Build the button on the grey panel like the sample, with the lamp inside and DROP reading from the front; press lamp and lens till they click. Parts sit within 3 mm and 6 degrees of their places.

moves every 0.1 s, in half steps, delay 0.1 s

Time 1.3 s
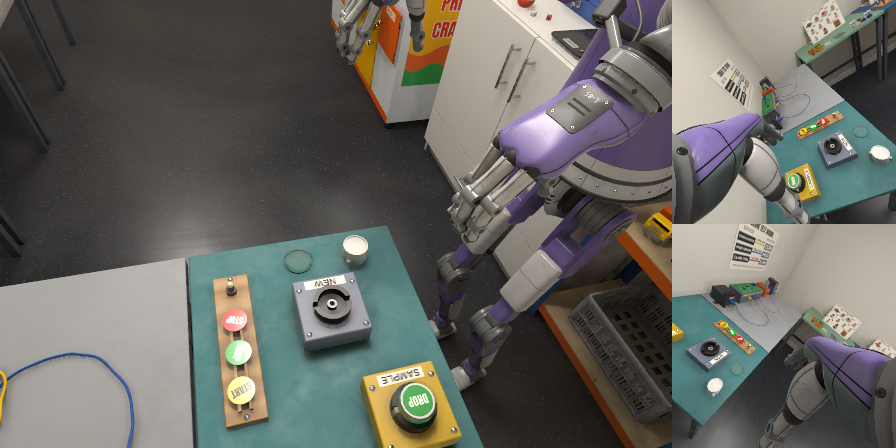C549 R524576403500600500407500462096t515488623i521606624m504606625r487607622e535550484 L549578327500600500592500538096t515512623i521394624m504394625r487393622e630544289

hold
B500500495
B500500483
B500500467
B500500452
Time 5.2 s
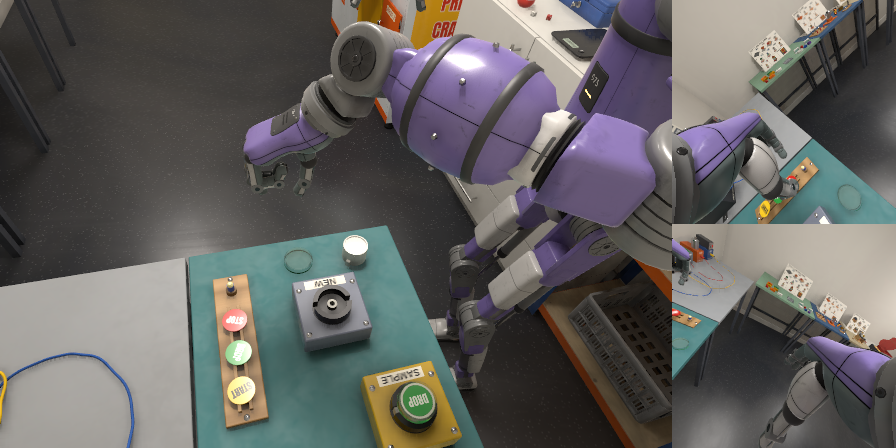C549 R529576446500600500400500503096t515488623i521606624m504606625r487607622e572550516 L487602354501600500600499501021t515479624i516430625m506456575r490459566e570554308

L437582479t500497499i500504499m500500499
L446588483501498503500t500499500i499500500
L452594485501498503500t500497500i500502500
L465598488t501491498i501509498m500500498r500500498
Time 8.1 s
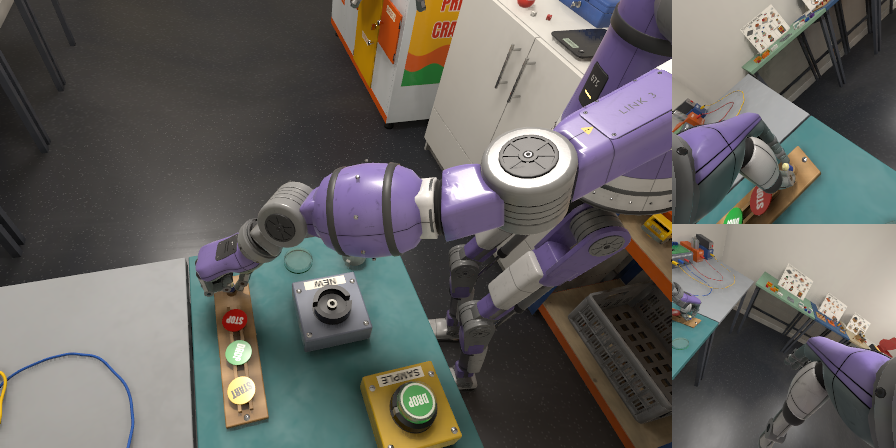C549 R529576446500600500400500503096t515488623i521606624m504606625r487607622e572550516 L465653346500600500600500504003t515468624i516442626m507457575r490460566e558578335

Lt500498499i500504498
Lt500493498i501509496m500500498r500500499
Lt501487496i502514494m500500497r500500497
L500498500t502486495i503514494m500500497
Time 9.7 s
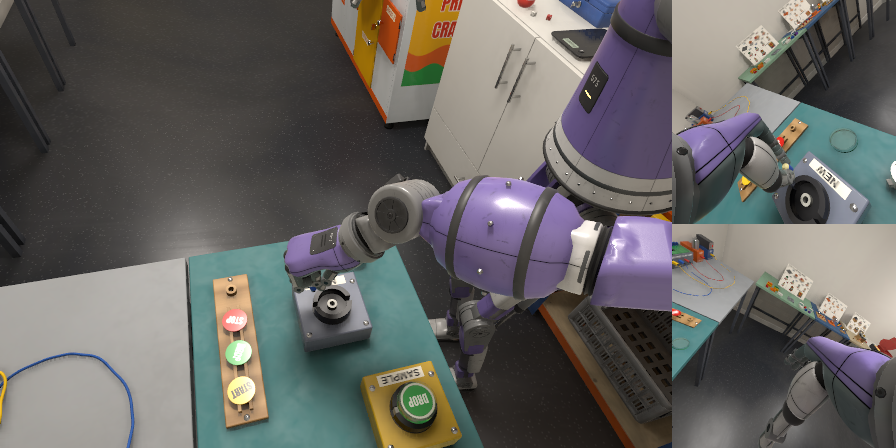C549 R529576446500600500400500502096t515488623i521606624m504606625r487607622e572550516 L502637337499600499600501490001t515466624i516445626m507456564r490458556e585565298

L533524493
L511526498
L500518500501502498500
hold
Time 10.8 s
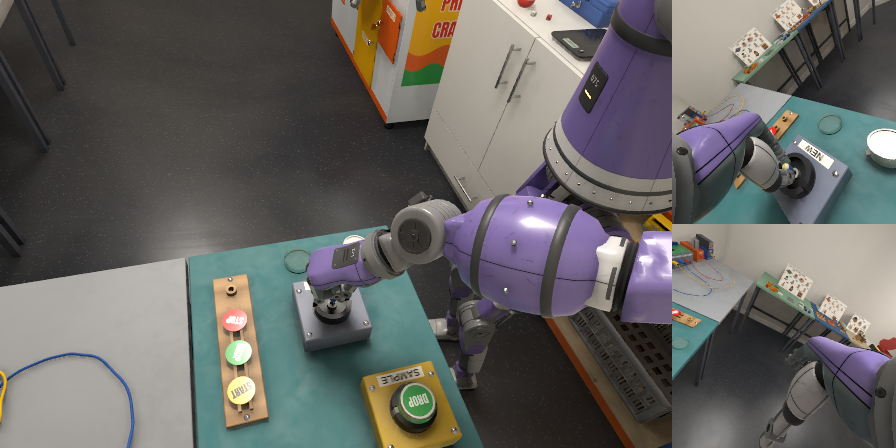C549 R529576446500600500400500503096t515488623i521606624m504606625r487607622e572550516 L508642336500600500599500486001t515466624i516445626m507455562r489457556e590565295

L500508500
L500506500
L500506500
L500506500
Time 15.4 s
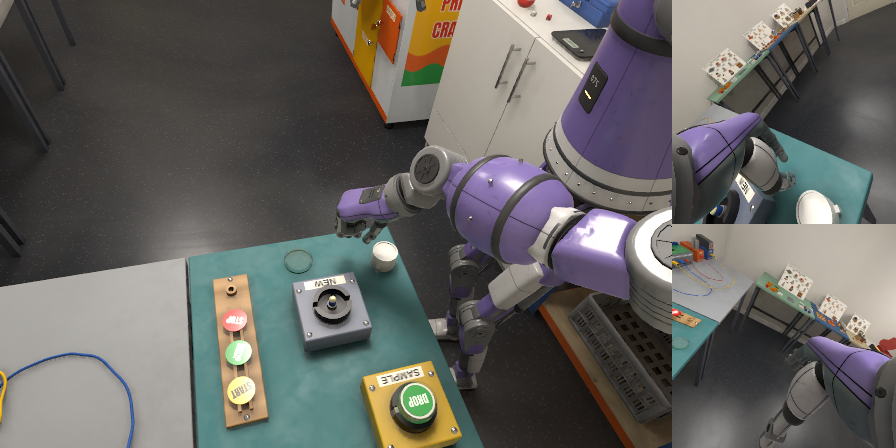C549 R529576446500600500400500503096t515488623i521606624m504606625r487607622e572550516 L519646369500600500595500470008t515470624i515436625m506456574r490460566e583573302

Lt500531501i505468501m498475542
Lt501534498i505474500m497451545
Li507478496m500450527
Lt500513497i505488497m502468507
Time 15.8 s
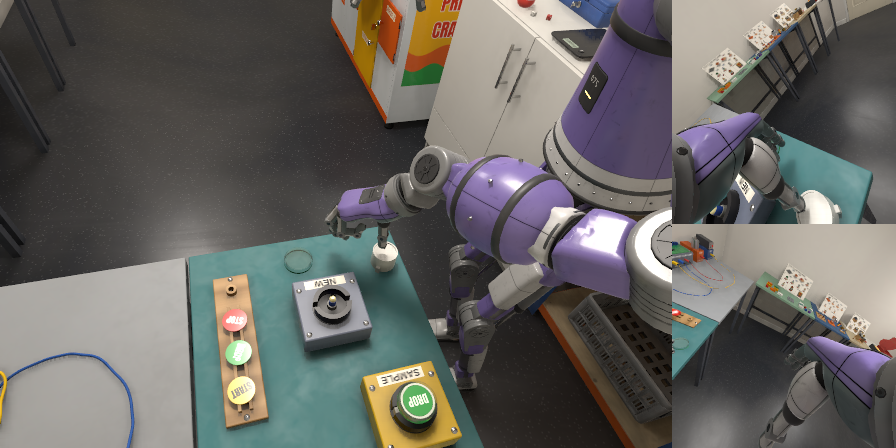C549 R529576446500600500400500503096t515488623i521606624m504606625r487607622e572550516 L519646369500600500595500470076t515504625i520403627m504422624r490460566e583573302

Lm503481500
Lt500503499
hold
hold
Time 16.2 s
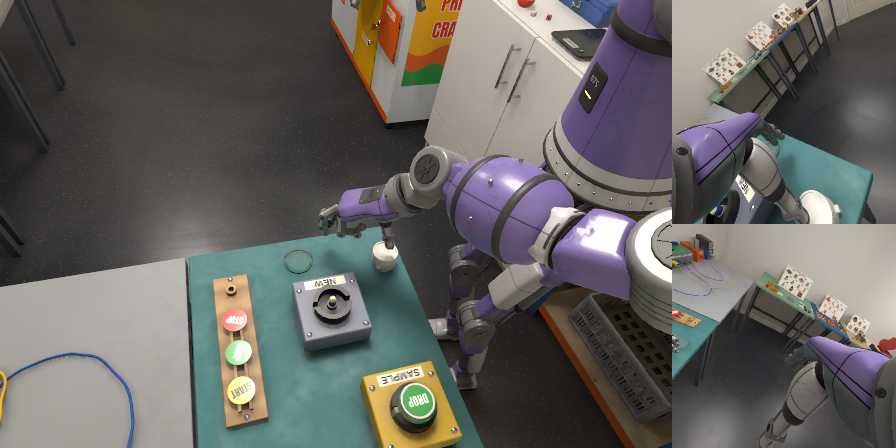C549 R529576446500600500400500503096t515488623i521606624m504606625r487607622e572550516 L519646369500600500595500470096t515512623i524395624m506396626r490460566e583573302

L521494495t500493502i500503501m500502500
L543486490t500487502i500508501m500508500
L552482487t500485501i500511501m500511500
L549484487t500489500i500512500m500511500
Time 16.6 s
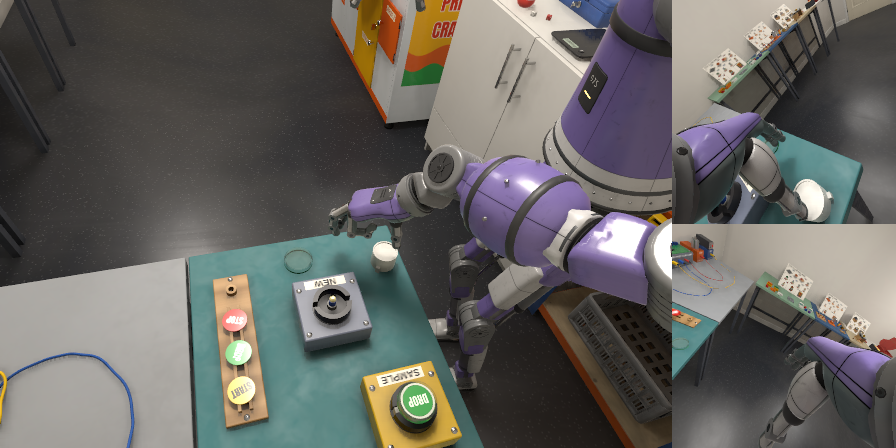C549 R529576446500600500400500502096t515488623i521606624m504606625r487607622e572550516 L524644368500600500595500470092t515506625i524399626m507398626r490460566e586572300

L539496492t500493500i500510500m500511500
L525508495t500498500i500502500m500503500
L511516498t500498500i500501500m500501500
L504518498t500501500i500499500m500501500
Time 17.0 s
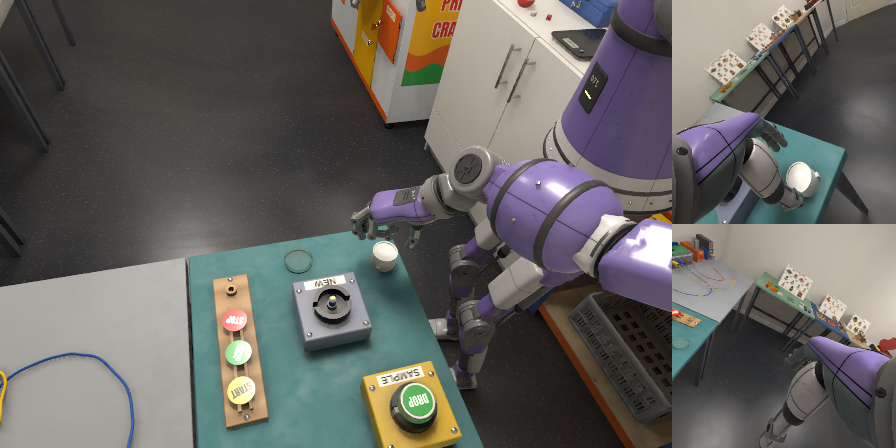C549 R529576446500600500400500503096t515488623i521606624m504606625r487607622e572550516 L532643366500600500595500470069t515494625i524410626m507410626r490460566e591570296

L500512500500502500500t500495500i500503500m500504500r500500499
Lt500489500i500506500m500507499r500500497
Lt500501500i500501500m500502500r500500501
Lt500504500i500500499r500500501
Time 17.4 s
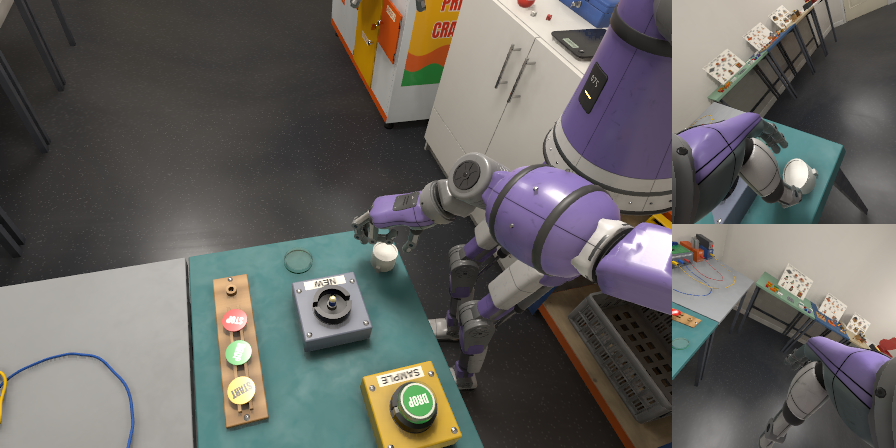C549 R529576446500600500400500503096t515488623i521606624m504606625r487607622e572550516 L532645366500600500595500469057t515487625i524414626m507415625r490460564e591571297

L500502500
L502514501
L502528501i500500501
L501530503i500500501
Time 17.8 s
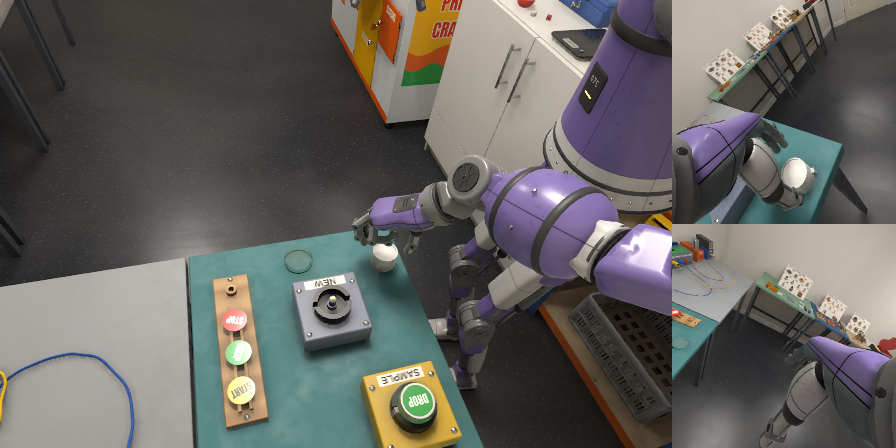C549 R529576446500600500400500503096t515488623i521606624m504606625r487607622e572550516 L533647366500600500595500469064t515493625i524413625m507414626r490460566e591572297

L499526502
L501518503
L499512502
hold
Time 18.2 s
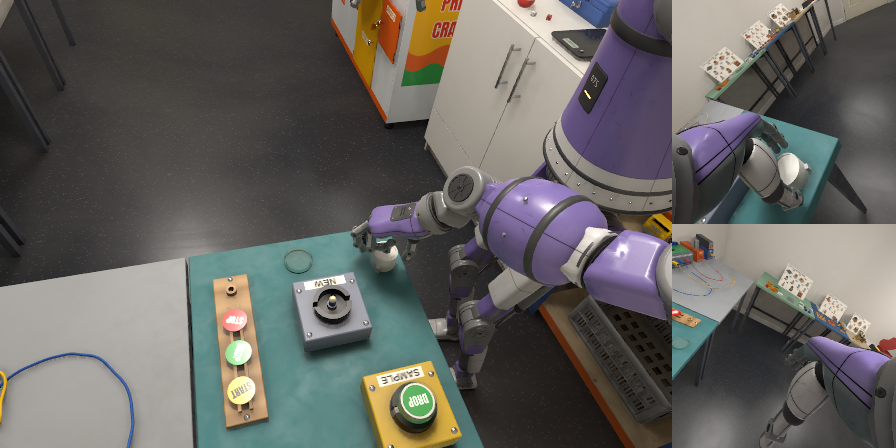C549 R529576446500600500400500503096t515488623i521606624m504606625r487607622e572550516 L533652367500600500595500469064t515493625i524413626m507414626r490460566e591575298

L500502500
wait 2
Li500502500m500503500
Lt500497500i500504500m500505500
Lm500505500
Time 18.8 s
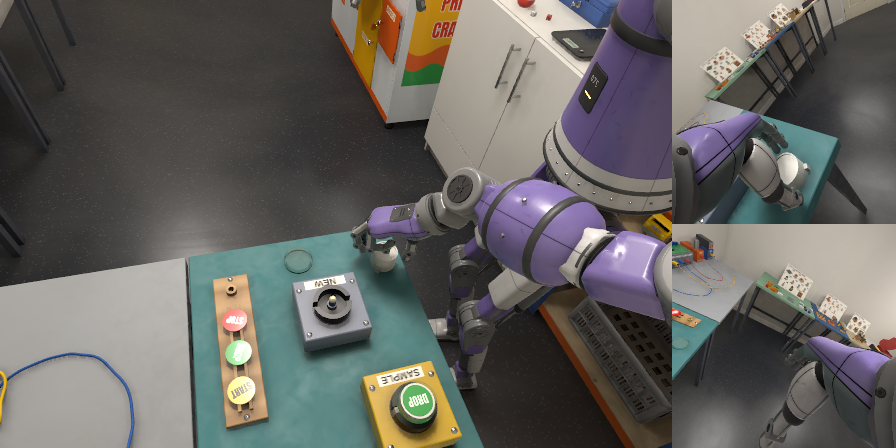C549 R529576446500600500400500503096t515488623i521606624m504606625r487607622e572550516 L533653367500600500595500469063t515493625i524414626m507415626r490460566e591575299

Li500504500m500505500
Lt500497500i500504500m500505500
Li500504500m500506500
Lt500497500i500505500m500506500
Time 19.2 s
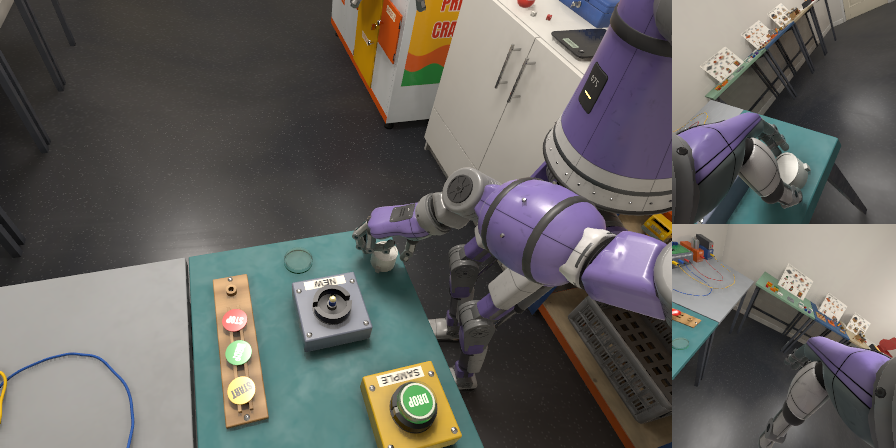C549 R529576446500600500400500503096t515488623i521606624m504606625r487607622e572550516 L533653367500600500595500469055t515490625i524419626m507421626r490460566e591575298

Lt500497500i500505500m500506500
Lt500496500i500506500m500506500
Lt500496500i500506500m500506500
Lt500500499i500506500m500501500
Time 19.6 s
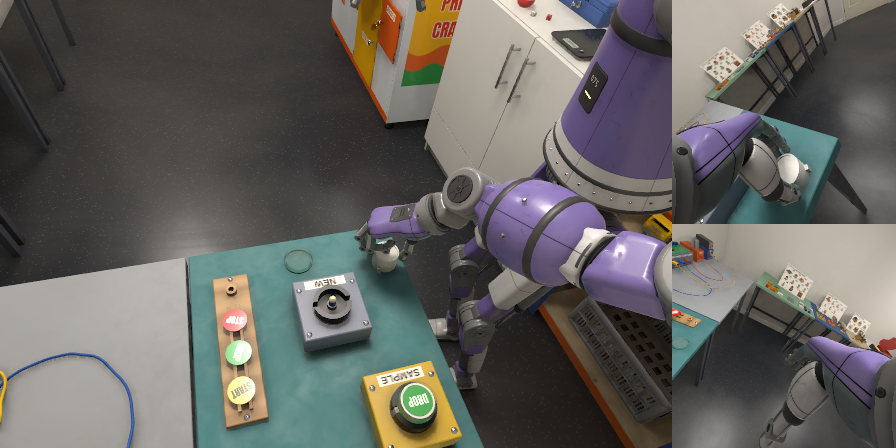C549 R529576446500600500400500503096t515488623i521606624m504606625r487607622e572550516 L533653367500600500595500469044t515486625i524426626m507429626r490460566e591575298

Li500506499m500500499
L500498500i500506499
L498482499500502500500t500498500i500501500m500501500e498484496
L494466494502508501500t500486499i499504499m500506498r500500499e502472489
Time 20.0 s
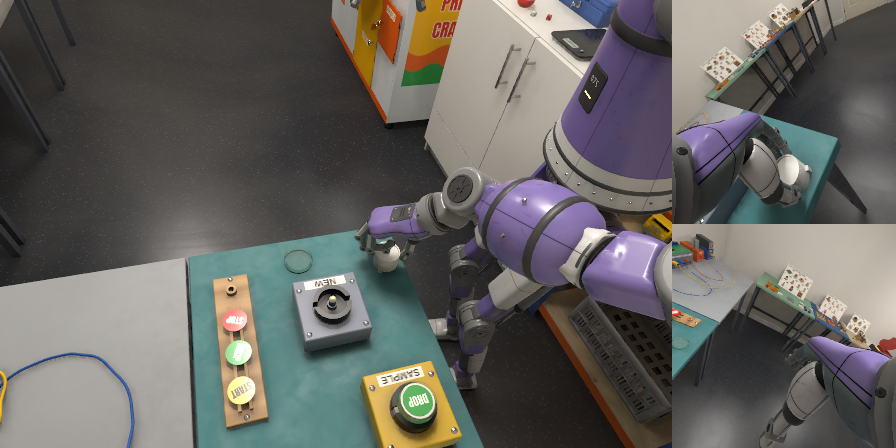C549 R529576446500600500400500503096t515488623i521606624m504606625r487607622e572550516 L533653367500600500595500469042t515488624i524432625m507429625r490460566e591575298

L488454482504520505500t501475496i499509497m499511496r500500497e513458480
L482452469506530506500t502469493i498514496m499514495
L471450457506536506500t502473495i499513497m499513496r500500497
L467456449506538506500t503471493i498514496m500514495r500500497
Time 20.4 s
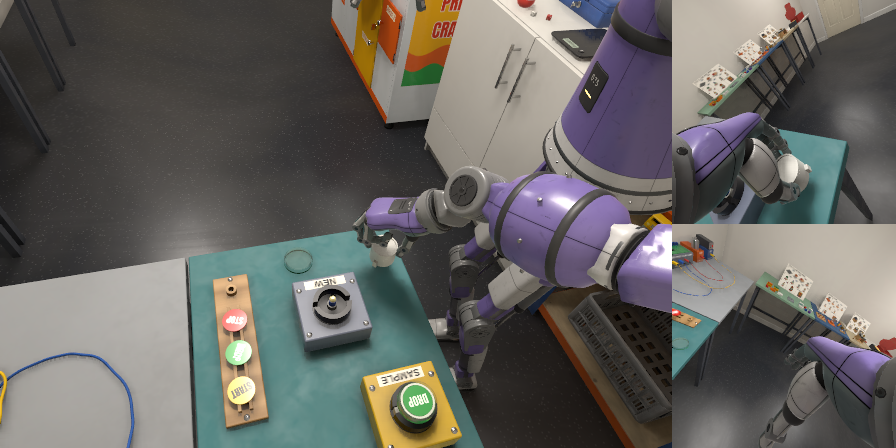C549 R529576446500600500400500502096t515488623i521606624m504606625r487607622e572550516 L529643362497600503588504453038t515484624i524432625m506430625r490460563e593567295

L466464451507532507500
L469474453506526506500r500500497
L471480457505524503500
L470482456505526503500r500499497
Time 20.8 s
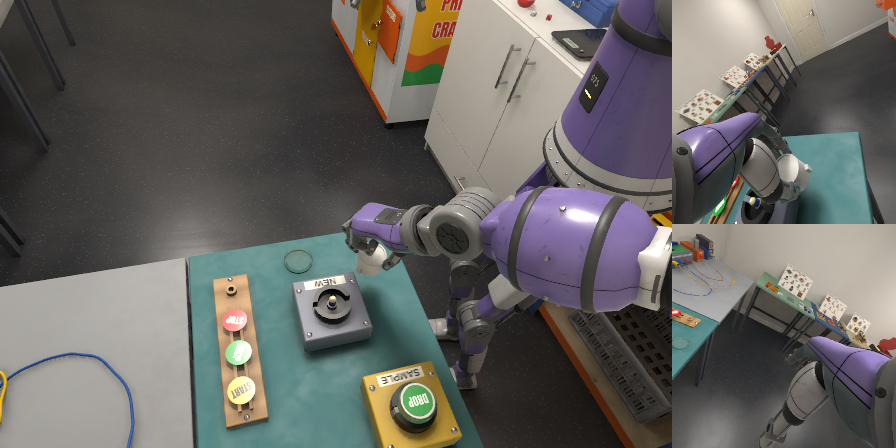C549 R529576446500600500400500503096t515488623i521606624m504606625r487607622e572550516 L523636353494600507577510437037t515484624i524432625m506431625r490460560e596558292

L465482455507528504500e499516502
L465484455508530503500e494528506
L461488450509534504500r500499499e478528514
L457490449508536506500
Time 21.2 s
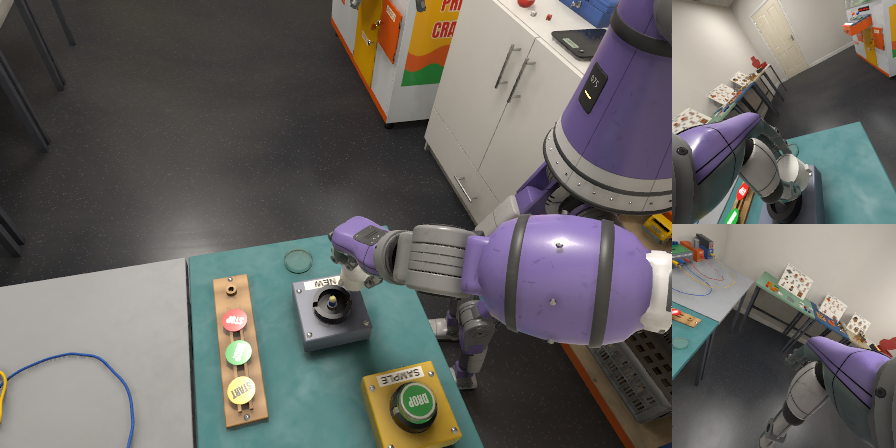C549 R529576446500600500400500503096t515488623i521606624m504606625r487607622e572550516 L516633343494599513563514423037t515484624i524432625m506431625r490459557e595560292

L466504458509534504500
L478518471508528503500r500499499
L488524485503516502500
L497524498
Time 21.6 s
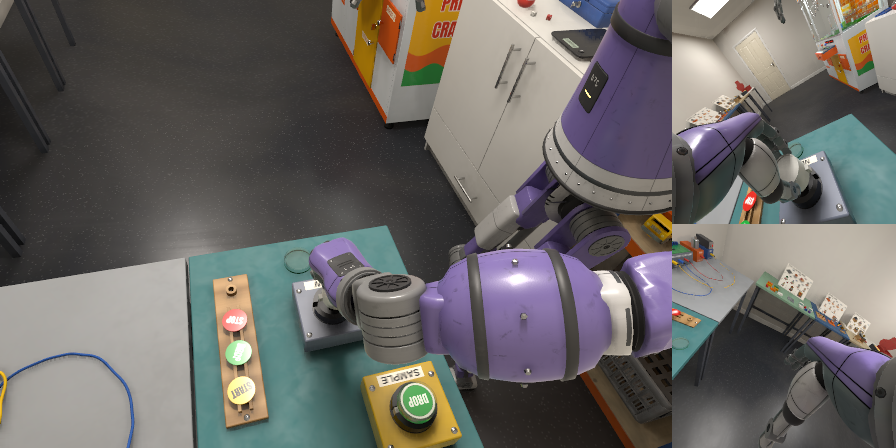C549 R529576446500600500400500503096t515488623i521606624m504606625r487607622e572550516 L509634334494597522541522411037t516484624i524432625m506431625r490458556e587566297

L499514502t502472494
Lt501480496i499510497m500509497r500499500
hold
hold
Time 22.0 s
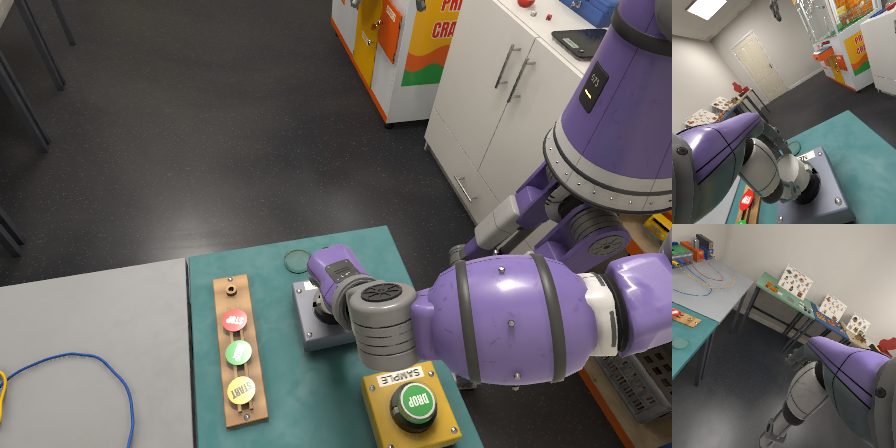C549 R529576446500600500400500503096t515488623i521606624m504606625r487607622e572550516 L509636334495597522540522411038t515484624i524432625m506431625r490457556e585568299

hold
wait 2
L502504504500498507500
L502508508499496512500
L501508506501498510500
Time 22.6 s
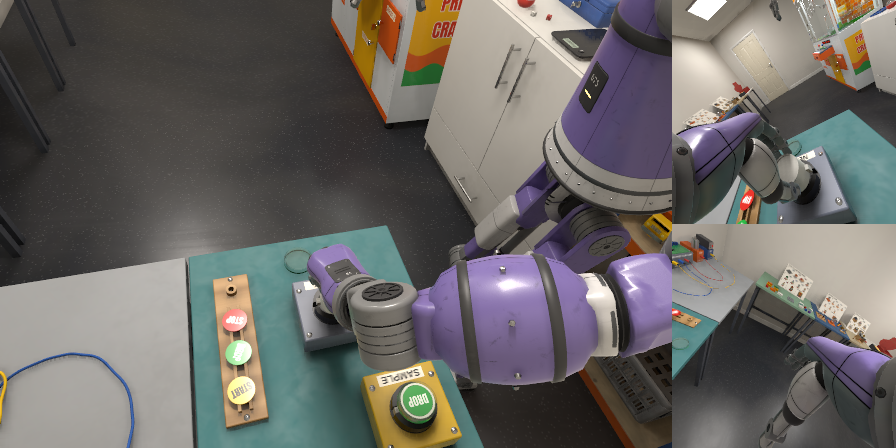C549 R529576446500600500400500503096t515488623i521606624m504606625r487607622e572550516 L509636335493597522540523411038t515484624i524432625m506430625r490456556e586568299

L501506503
L499504497
L499504497
hold
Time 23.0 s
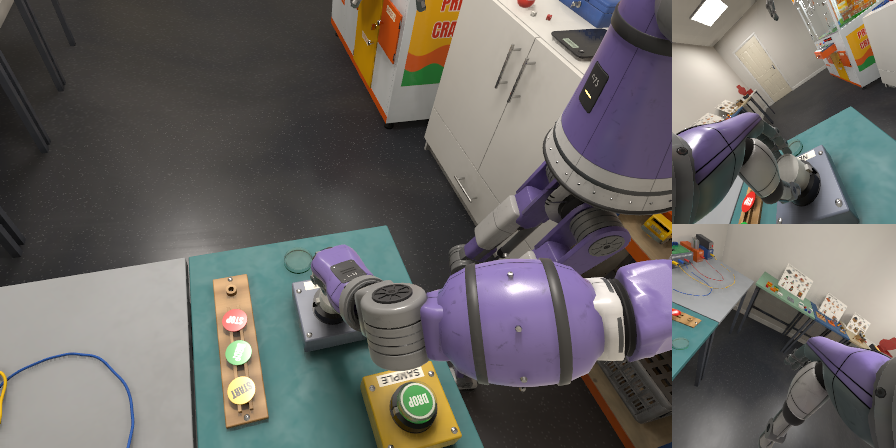C549 R529576446500600500400500503096t515488623i521606624m504606625r487607622e572550516 L509638335488597522540525412038t515484624i524432625m506430625r490456556e588569298

L501502498
L500504500496500499500
L498504503492500497500
L498504506483500496500
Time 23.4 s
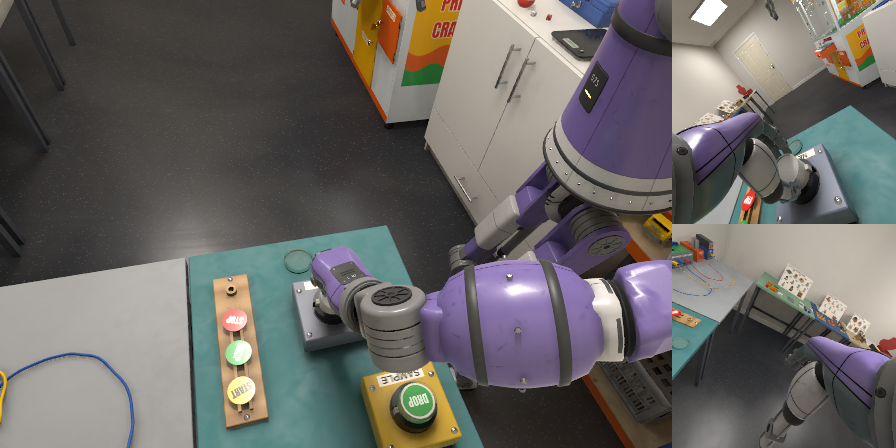C549 R529576446500600500400500503096t515488623i521606624m504606625r487607622e572550516 L509638335488597521540524411038t515484624i524432625m506430625r490456556e588569298

L497504508479500495500
L498504511477500494500
L498506511479500495500
L497508508485500497500
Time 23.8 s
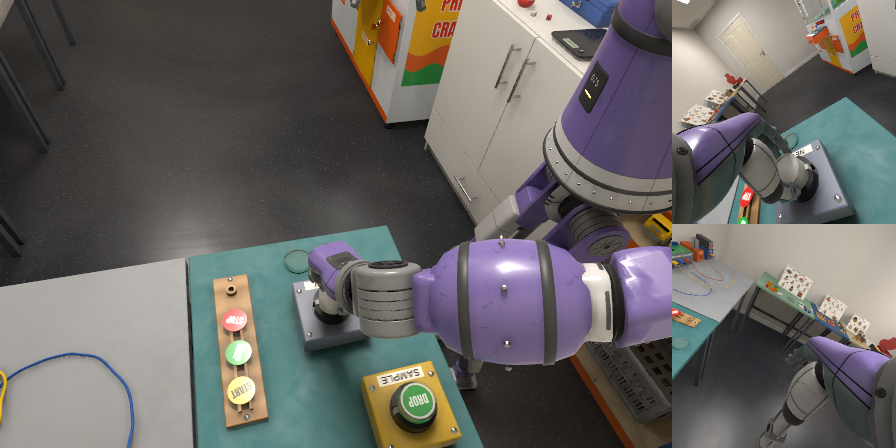C549 R529576446500600500400500503096t515488623i521606624m504606625r487607622e572550516 L508640336492599507540510409038t515484624i524432625m506430625r490456556e586566298

L499510504492500497500
L501510503
L499508502
hold
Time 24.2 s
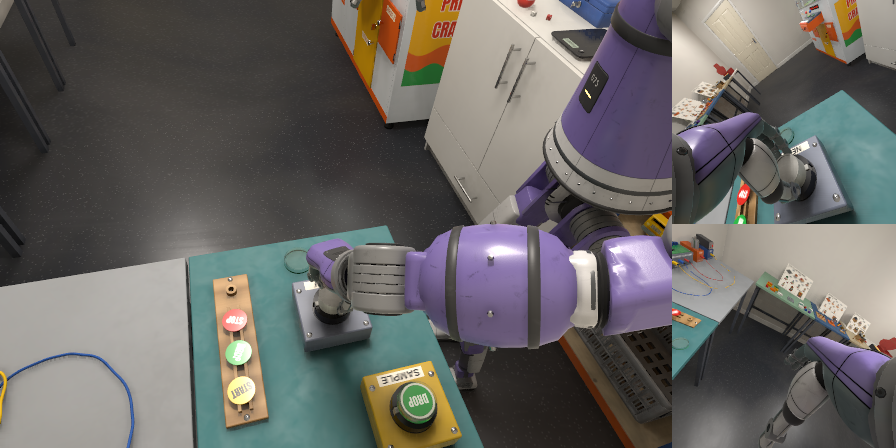C549 R529576446500600500400500503096t515488623i521606624m504606625r487607622e572550516 L508642337494600500541502409038t515484624i524432625m506430625r490456556e584566299

hold
hold
Lt501490499i499505499m500505499
Lt500499500i500500501m500501500
Lt500501500i500499500m500499500
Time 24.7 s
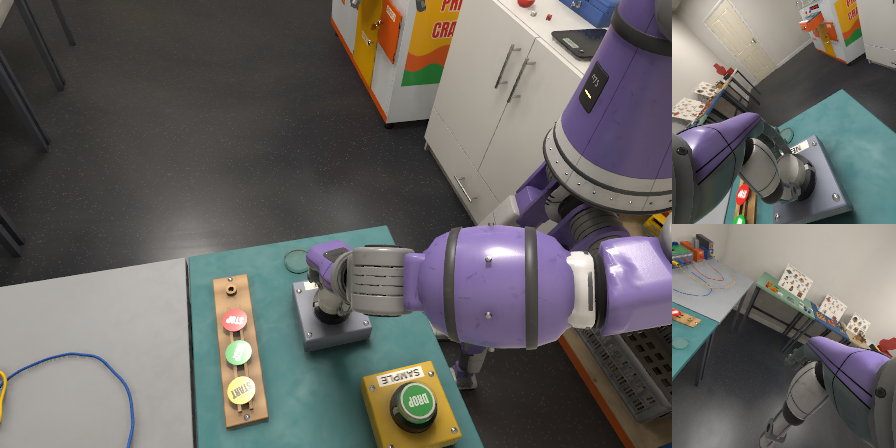C549 R529576446500600500400500503096t515488623i521606624m504606625r487607622e572550516 L508642337494600500540502409039t515485624i524432625m506430625r490456556e584566300

Lt500501500i500498500m500498500
Lt500501500i500498500m500498500
Lt500502500i500497500m500497500
Lt500507500i500488500m500490500r500502504
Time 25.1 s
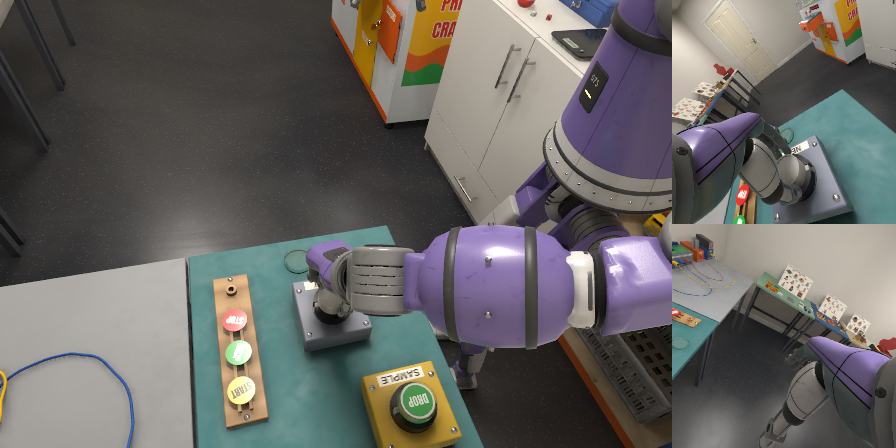C549 R529576446500600500400500503096t515488623i521606624m504606625r487607622e572550516 L508642337494600500540502409044t515488624i524429626m506428625r490456556e584566300

Lt500509500i500485500m500486500r500503506
Lt500506500i499488500r500503507
Lt500501500r500501505
Lt500498500r500500504
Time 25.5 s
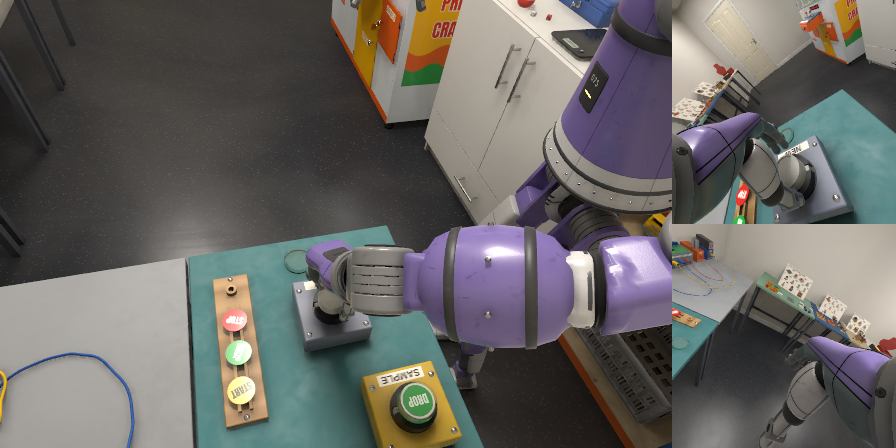C549 R529576446500600500400500503096t515488623i521606624m504606625r487607622e572550516 L508642337494600500540502409066t515495624i524414626m506414625r490460563e584566300

hold
L498492499500498500500
L497476498500494500500r500500501
L490468493500486500500
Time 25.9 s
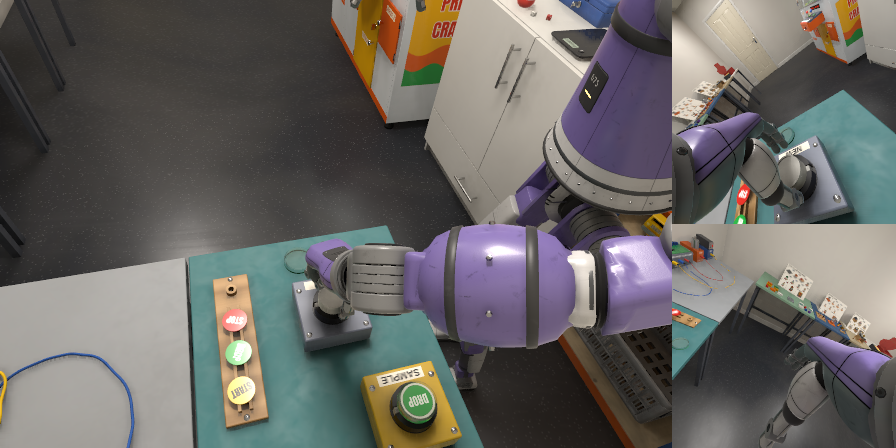C549 R529576446500600500400500503096t515488623i521606624m504606625r487607622e572550516 L508642337494600500541502409064t515493624i524414626m506413625r490459565e584566299

L481478489498474499500e500478493
L471488485499464497500
L465494481501462498500
L460494480500462500500
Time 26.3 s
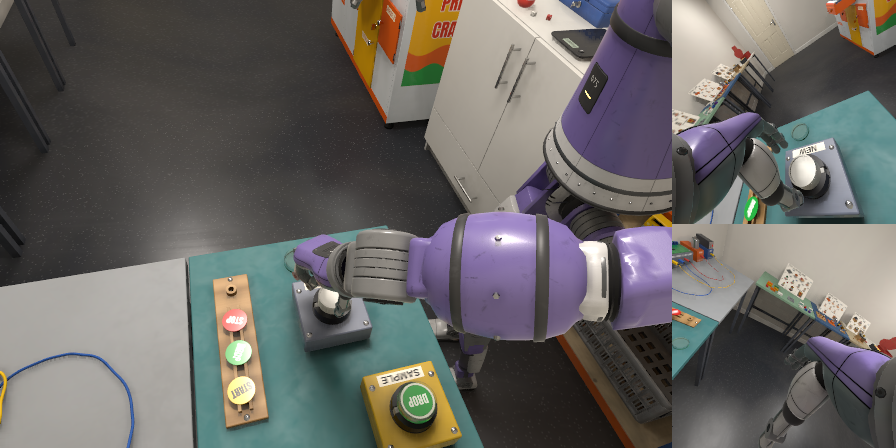C549 R529576446500600500400500503096t515488623i521606624m504606625r487607622e572550516 L504637335495600499556501417064t515493624i523414626m506413625r490460566e584562298

L460500480500464500500
L458500479500464500500
L459502475501462498500
L458506477501462498500
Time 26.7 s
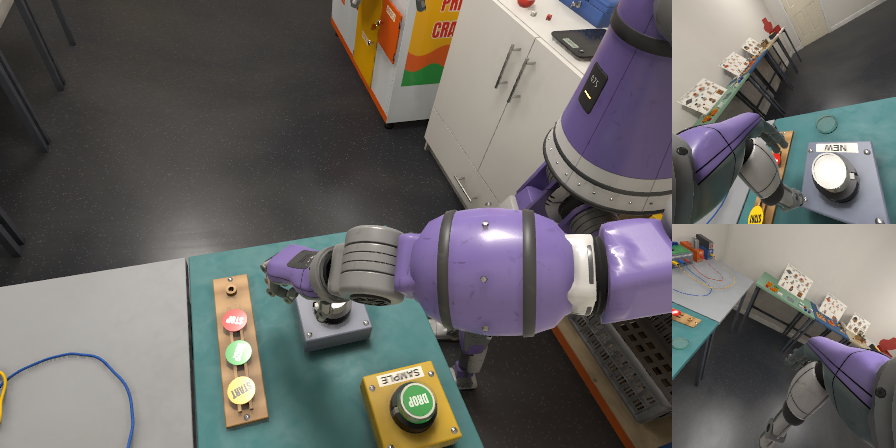C549 R529576446500600500400500503096t515488623i521606624m504606625r487607622e572550516 L494636330497600498579501439064t515493624i523414626m506413625r490460566e581561300

L460508478500462500500
L460508480500462500500e474492521
L460508480500462500500e471490522
L460508480500462500500e471494526
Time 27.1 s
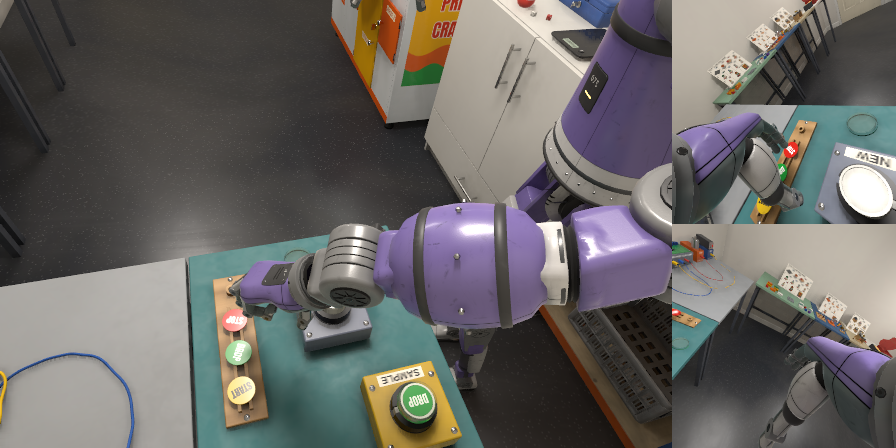C549 R529576446500600500400500503096t515488623i521606624m504606625r487607622e572550516 L486638325498600498593501463064t515493624i523414626m506413625r490460566e576561303

L463516480501462498500e471502526
L463510480502462501500e472502527
L471518483500462500500
L471510485500462500500
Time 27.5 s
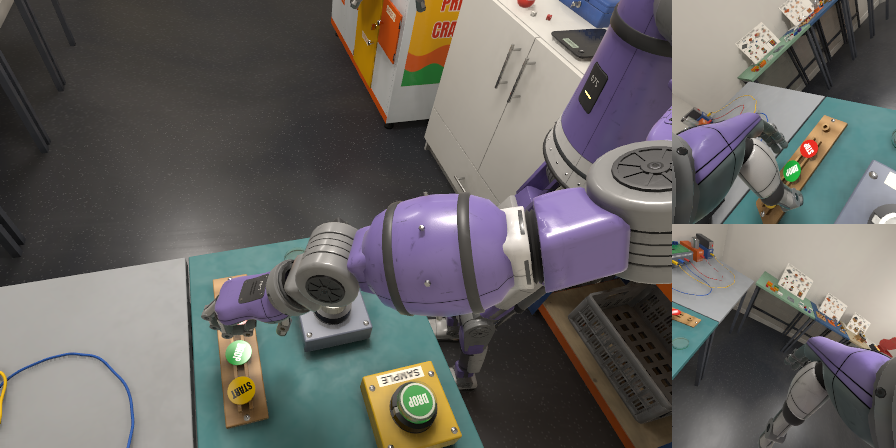C549 R529576446500600500400500503096t515488623i521606624m504606625r487607622e572550516 L478641321500600499600500491064t515493624i523414626m506413625r490460566e570561309

L476514489500462500500
L481518489500462500500
L482520491500462500500
L487522494500470500500
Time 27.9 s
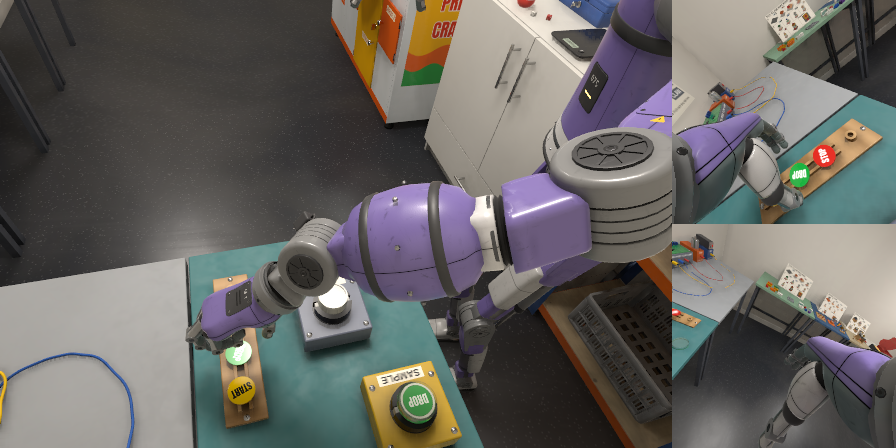C549 R529576446500600500400500503096t515488623i521606624m504606625r487607622e572550516 L473644318500600500598500519064t515493624i523414626m506413625r490460566e565562315

L495526497500484500500
L500520500
L500510500
hold
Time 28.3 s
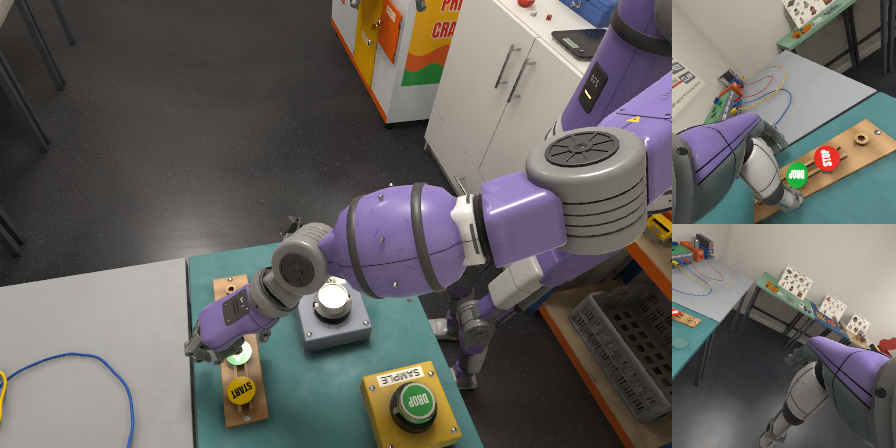C549 R529576446500600500400500503096t515488623i521606624m504606625r487607622e572550516 L472648318500600500596500529064t515493624i523414626m506413625r490460566e562565320

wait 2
Li500499500m500501500
Lt500504501i498494501m499512496
Lt500511500i495487500m499534479
Lt500516499i494484498m500539461
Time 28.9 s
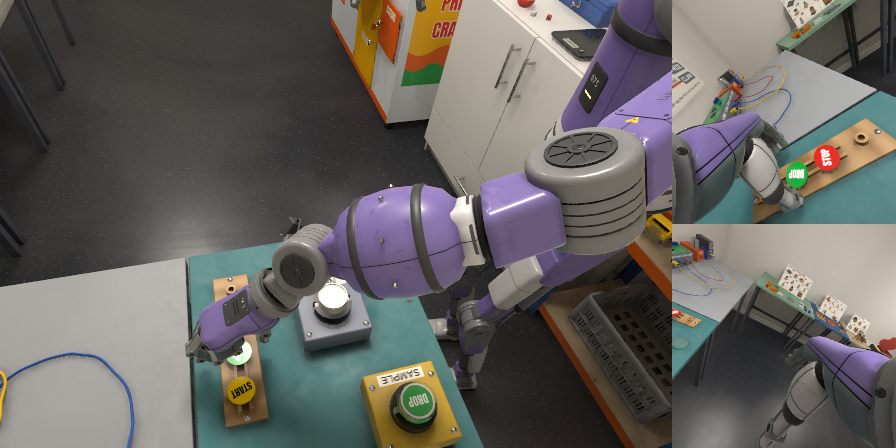C549 R529576446500600500400500503096t515488623i521606624m504606625r487607622e572550516 L472648318500600500596500529065t515496625i522409626m506422623r490460566e562566320

Lt500514498i494488497m500526460
hold
Lm501502490
Lm500501494
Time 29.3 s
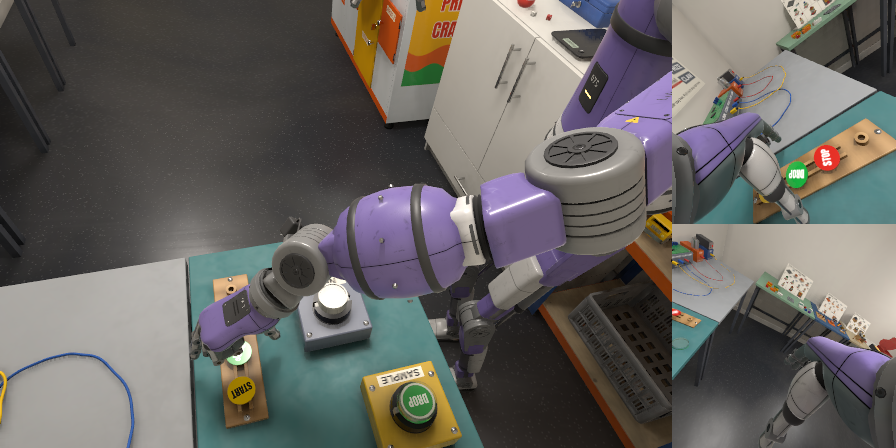C549 R529576446500600500400500503096t515488623i521606624m504606625r487607622e572550516 L472648318500600500596500529071t515512623i516395624m506456579r490460566e562566320

Lm500500496
hold
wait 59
Lt500499501i500506502
Lt500493502i500513502
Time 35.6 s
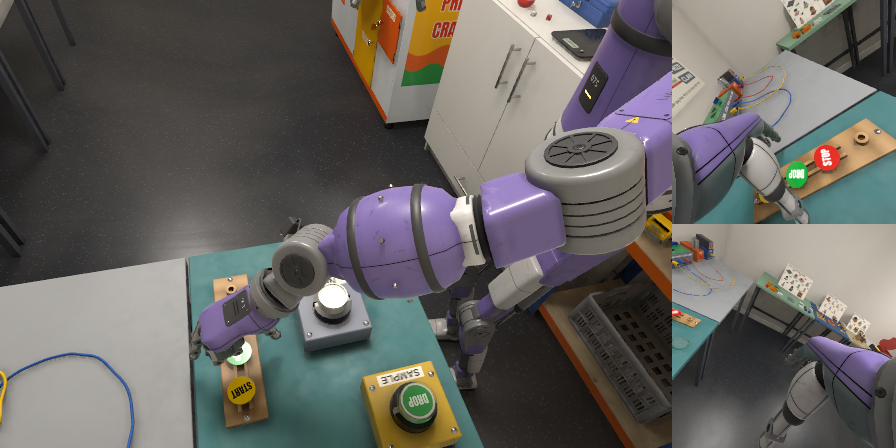C549 R529576446500600500400500503096t515488623i521606624m504606625r487607622e572550516 L472648318500600500596500529072t515512623i515394624m506456575r490460566e562566320

Lt500488501i500517497
Lt500488501i500512495
Lt500491500i500510488
Li500504492
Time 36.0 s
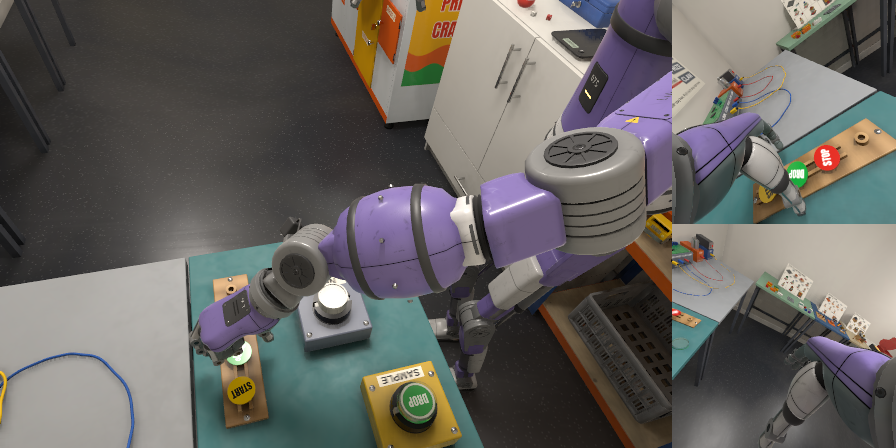C549 R529576446500600500400500503096t515488623i521606624m504606625r487607622e572550516 L472648318500600500596500529049t515499626i515414621m506456575r490460566e562566320

Lt500497496i500504492
Lt500493491i500503494
Lt500489484
Lt500490495i500504499m500500499r500500499
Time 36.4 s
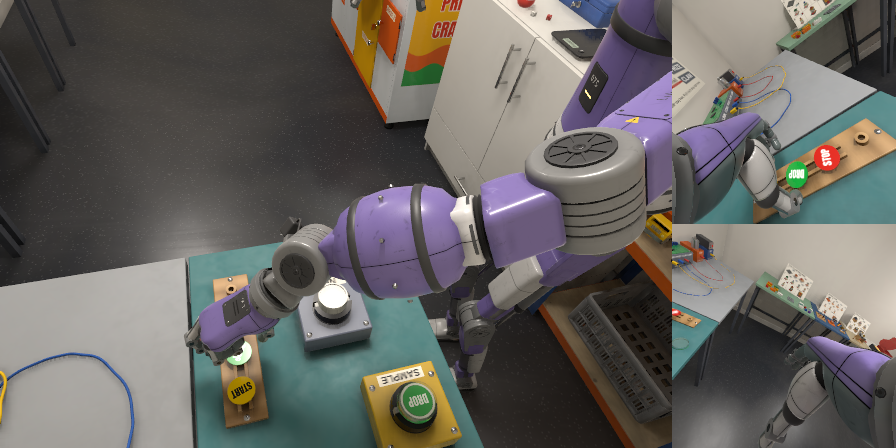C549 R529576446500600500400500503096t515488623i521606624m504606625r487607622e572550516 L472648318500600500596500529040t516493622i516420611m506456575r490460566e562566320

Lt499503501i500500499r500501500
Lt500501497i500499500
Lt500498497i500502500r500500499
Lt500500497i500499500r500499500
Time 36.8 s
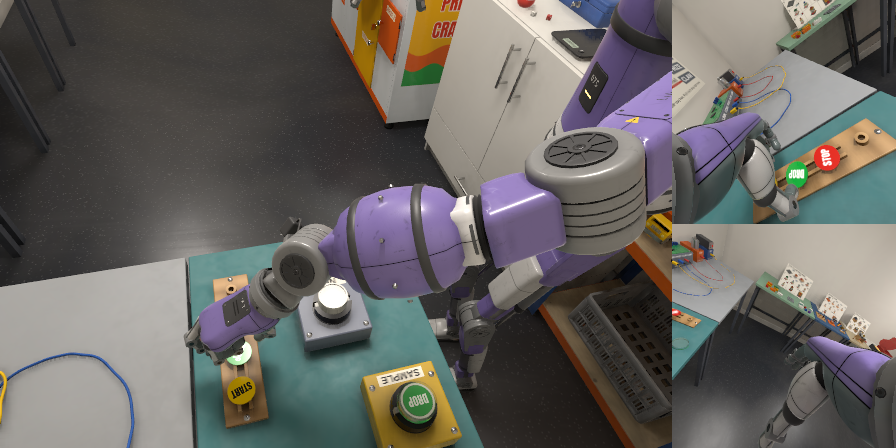C549 R529576446500600500400500503096t515488623i521606624m504606625r487607622e572550516 L472648318500600500596500529033t515487613i516421609m506456574r490460566e562566320

Lt500500499i500501500
L500502500t500495499i500504499m500500498r500500499
L500506500t500499498i500499500m500500501r500500501
L500510500t500498499i500501499m501500500r500500499
L500512500t500502497i499497500m500500501r500500501
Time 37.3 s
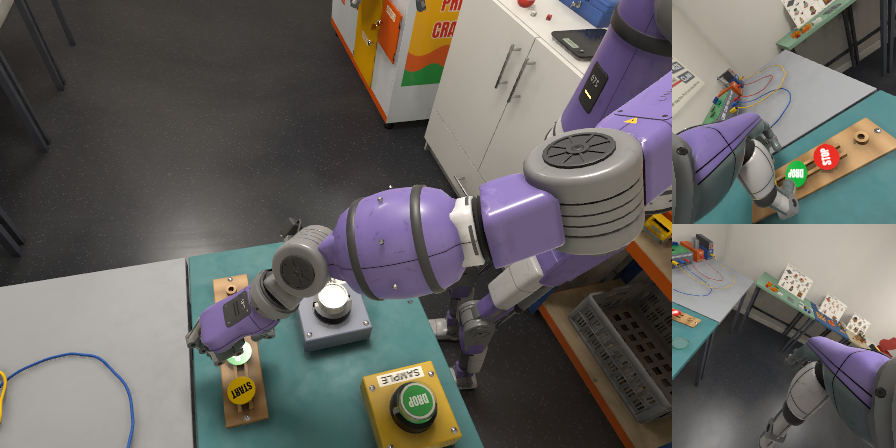C549 R529576446500600500400500503096t515488623i521606624m504606625r487607622e572550516 L472649318500600500596500529029t515484611i516423609m506456574r490460566e562566320

L499514502i500498500
L501516503
L500516500
L500516500
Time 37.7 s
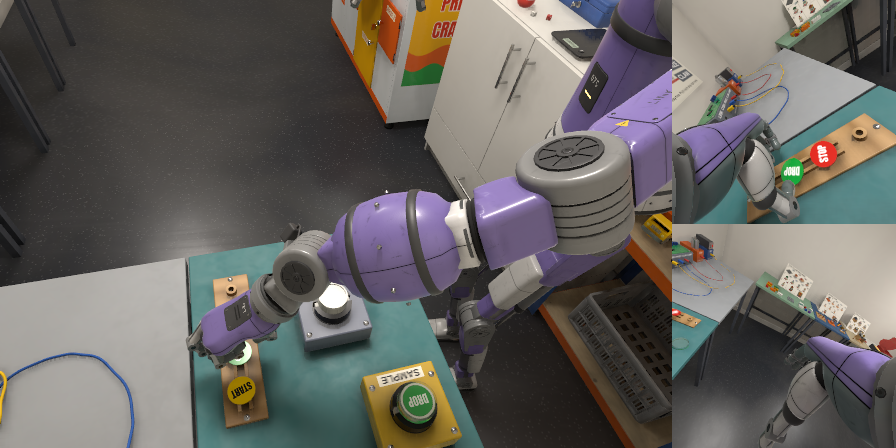C549 R529576446500600500400500503096t515488623i521606624m504606625r487607622e572550516 L472652318500600500596500529032t515486608i516421609m506456574r490460566e562568322

L499516502
L499516502
L500516500
L503516499
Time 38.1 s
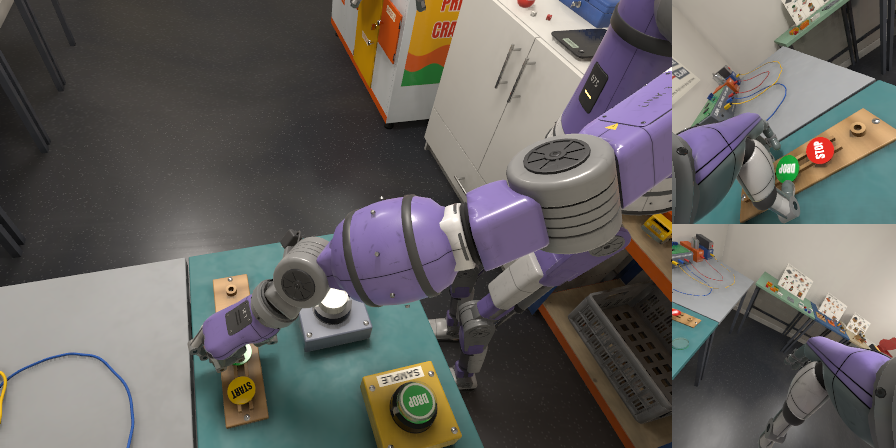C549 R529576446500600500400500503096t515488623i521606624m504606625r487607622e572550516 L472656318500600500596500529032t515486608i516421609m506456574r490460566e561571324

L503514499
L500512500
hold
L500502500
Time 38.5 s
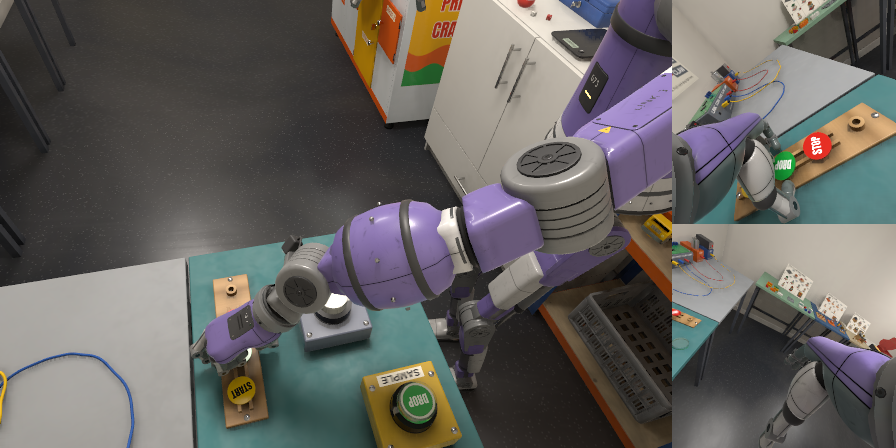C549 R529576446500600500400500503096t515488623i521606624m504606625r487607622e572550516 L472658318500600500596500529032t515486608i516421609m506456574r490460566e561573326

hold
hold
Lt500498499i500502499
Lt501495498i501505499
hold
